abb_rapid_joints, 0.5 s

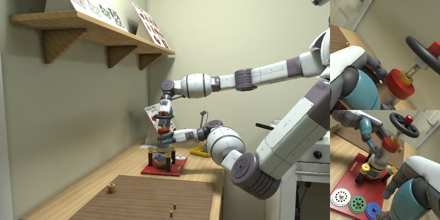R joints 91 38 -78 50 117 -80 -87, 836 -312 168, 0 0 -100, -5 100 0, 15, tips 22 33 153, 23 83 155, 9 54 93. L joints 51 6 -63 91 -39 -87 155, 768 -129 151, 88 -32 -34, -34 -94 0, 42, tips 22 -26 153, 33 -88 154, 9 -89 154. Torso joints 524. Base. Camera 282 1089 457, 37 -92 -12, -93 -37 -1
T_ROB_R: MoveAbsJ [91.3,37.9,-78.1,49.7,116.6,-80.4,-86.6], vmax, fine, tool0;
T_ROB_R: g_MoveTo 15.2;
T_ROB_R: Set_thumb [21.7,33.1,152.9];
T_ROB_R: Set_index [22.9,83.5,154.7];
T_ROB_R: Set_middle [8.7,54.0,93.1];
T_ROB_L: MoveAbsJ [51.1,5.6,-63.5,90.7,-39.3,-87.5,155.1], vmax, fine, tool0;
T_ROB_L: g_MoveTo 42.1;
T_ROB_L: Set_thumb [21.8,-25.8,153.1];
T_ROB_L: Set_index [33.5,-88.0,154.4];
T_ROB_L: Set_middle [9.1,-88.6,154.4];
Set_torso [524.5];
Set_base [0.0,0.0,0.0];

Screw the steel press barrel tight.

T_ROB_R: MoveAbsJ [91.3,37.9,-78.1,49.7,116.7,-80.5,-86.6], vmax, fine, tool0;
T_ROB_R: g_MoveTo 15.0;
T_ROB_R: Set_thumb [21.5,33.1,152.8];
T_ROB_R: Set_index [22.8,83.7,154.7];
T_ROB_L: MoveAbsJ [52.5,15.8,-64.9,97.9,-29.6,-69.2,151.3], vmax, fine, tool0;
T_ROB_L: g_MoveTo 27.3;
T_ROB_L: Set_thumb [24.6,-56.5,145.0];
T_ROB_L: Set_index [31.6,-73.5,151.5];
T_ROB_L: Set_middle [7.8,-73.3,149.6];
Set_base [0.1,0.1,0.0];
